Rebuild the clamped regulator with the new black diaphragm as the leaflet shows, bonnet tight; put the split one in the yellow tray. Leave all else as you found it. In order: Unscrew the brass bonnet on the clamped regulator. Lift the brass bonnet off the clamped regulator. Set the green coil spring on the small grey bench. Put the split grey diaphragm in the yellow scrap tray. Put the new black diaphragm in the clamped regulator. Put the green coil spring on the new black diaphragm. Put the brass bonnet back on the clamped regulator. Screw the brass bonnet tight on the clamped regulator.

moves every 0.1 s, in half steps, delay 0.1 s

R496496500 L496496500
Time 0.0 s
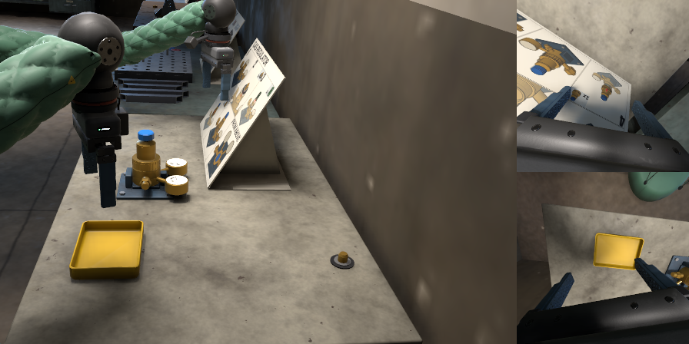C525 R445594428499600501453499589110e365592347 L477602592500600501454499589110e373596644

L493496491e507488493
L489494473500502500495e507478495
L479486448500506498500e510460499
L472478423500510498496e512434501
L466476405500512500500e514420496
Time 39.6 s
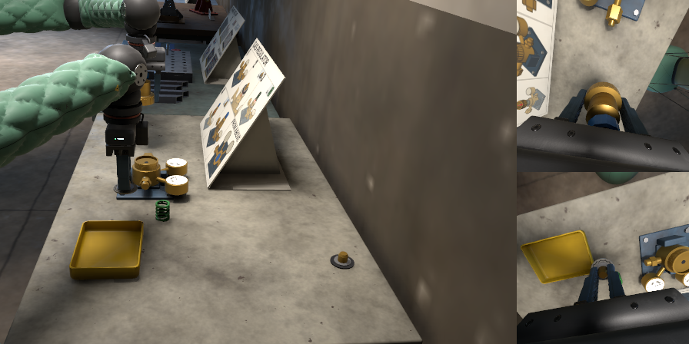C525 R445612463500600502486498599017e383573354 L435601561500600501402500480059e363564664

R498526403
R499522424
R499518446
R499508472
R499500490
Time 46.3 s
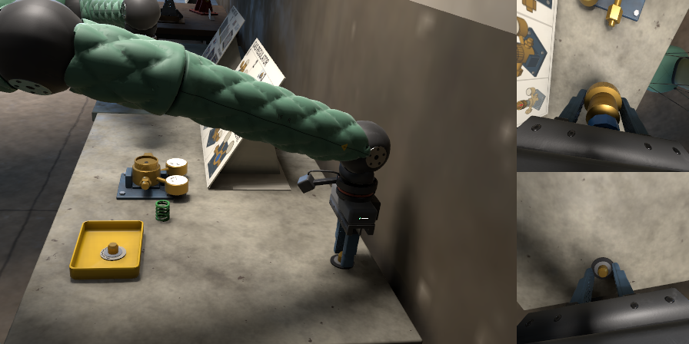C525 R548631446500600501486499599033e432534411 L435601561500600501402500480059e363564664

hold
hold
hold
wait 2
R496480500
R494464503
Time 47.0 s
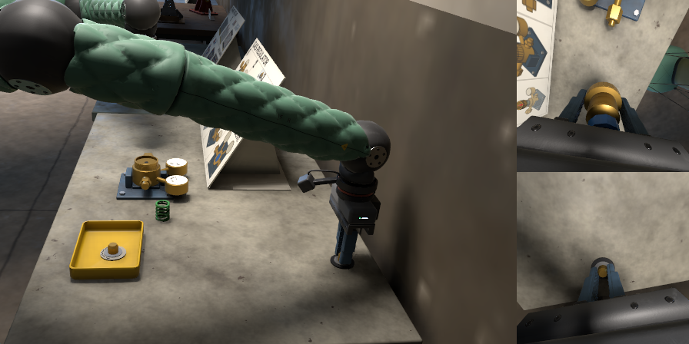C525 R548630446500600501486498599017e432534411 L435601561500600501402500480059e363564664

R477444511500500498500
R456436522
R432448537500500498500
R415468549500500498500
R406478556500500498500
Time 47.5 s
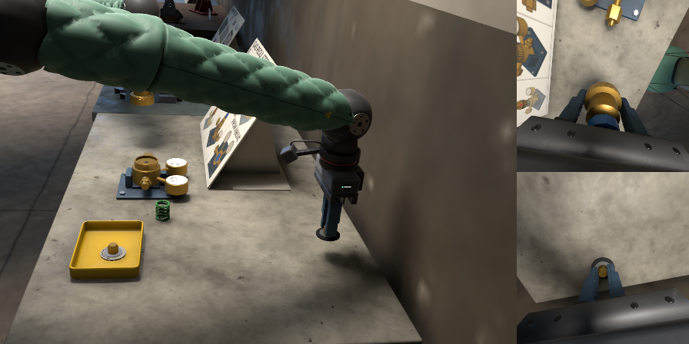C525 R538619452502600501486499599017e426527405 L435601561500600501402500480059e363564664

R406480554502500498500
R406482554502500498500
R406482552500500498500
R406482552500500498500
R404482554502500498500
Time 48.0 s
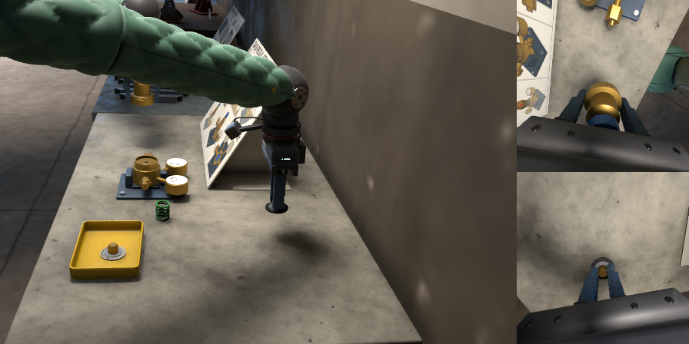C525 R515615466505600501486499599017e416521394 L435601561500600501402500480059e363564664

R410484553502500498500
R412484553500500498500
R408486556500500498500
R408486554502500498500
R404488554502500498500
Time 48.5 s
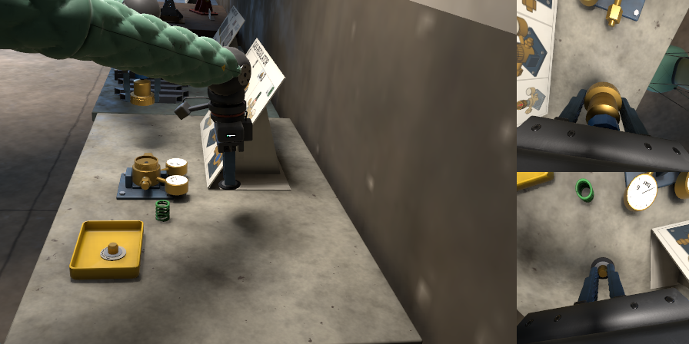C525 R491612481508600502486499599017e409516388 L435601561500600501402500480059e363564664

R408492552501500496500
R406494554
R408496554500500498500
R408498554500500498500
R410500553501500496500
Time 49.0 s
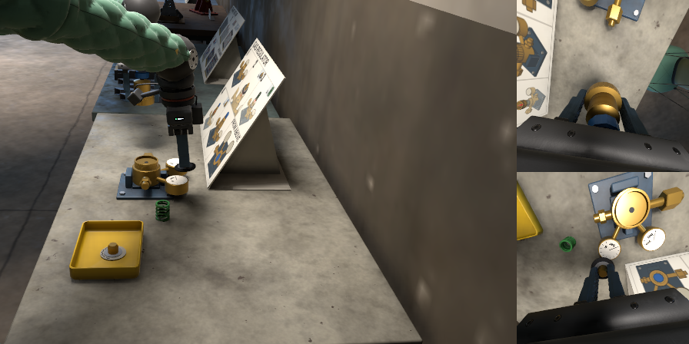C525 R470611493511599502486499599017e406511389 L435601561500600501402500480059e363564663

R414500551
R423500544502500498500
R443500531
R462498519
R479498509
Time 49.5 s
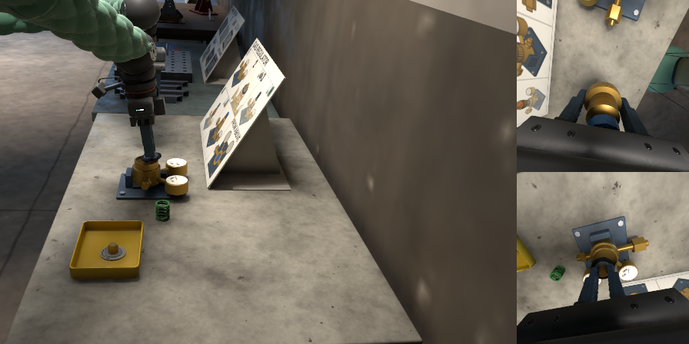C525 R450612505514599503486499599017e406504394 L435601561500600501402500480059e363564663

R490496503
hold
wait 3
R498498500
R498498502
hold
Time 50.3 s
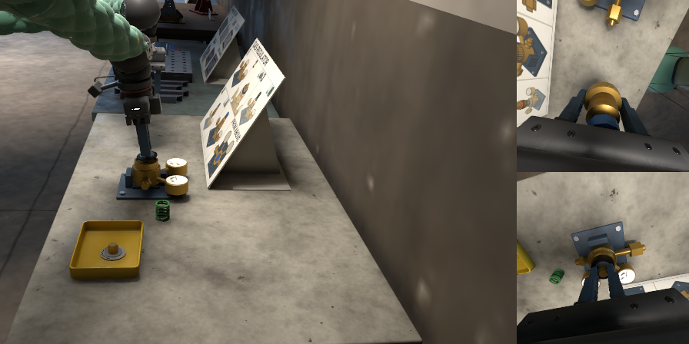C525 R448612506513599503486499599017e407503395 L435601561500600501402500480059e363564663

hold
hold
R496504500
R496510499
R498510500
R498504500
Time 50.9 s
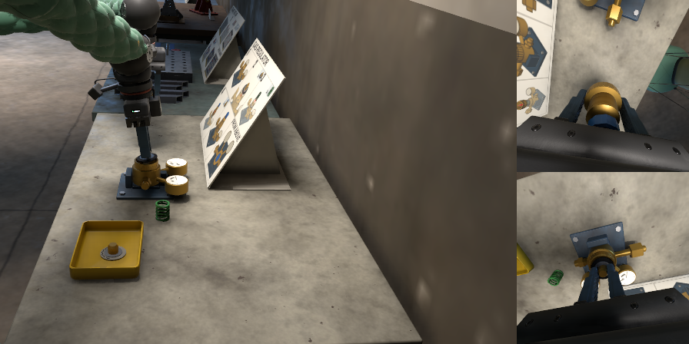C525 R448613506513599503486499599017e407504396 L435601561500600501402500480059e363564663

R494500501
R492502501
R492500501
R492500501
R494502501499500506500
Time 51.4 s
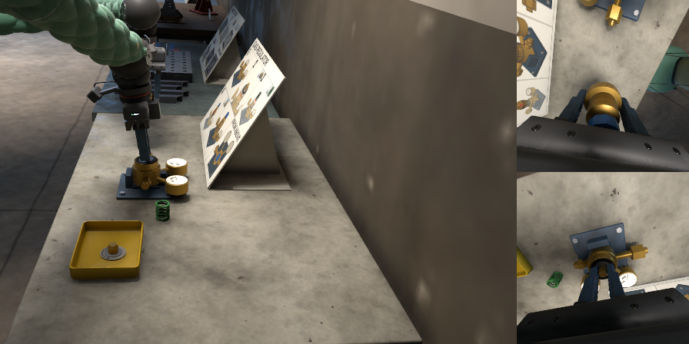C525 R447614506514599503486499599017e408504396 L435601561500600501402500480059e363564663

R496502500498500514500
R496504500496500519500
R498504502498500518500
R498502502499500512500
hold
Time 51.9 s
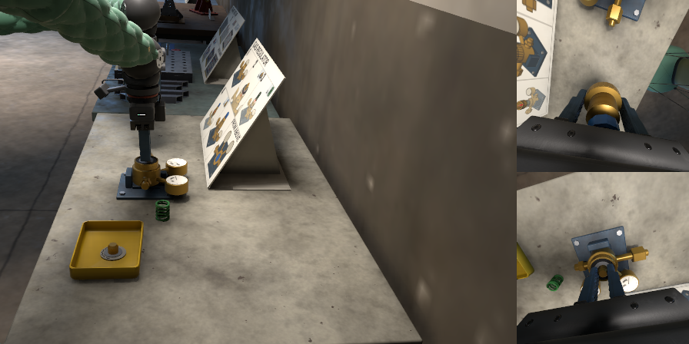C525 R447615506502600501486499599017e410505398 L435601561500600501402500480059e363564663

R496500500
hold
R498496500500500500500
hold
hold
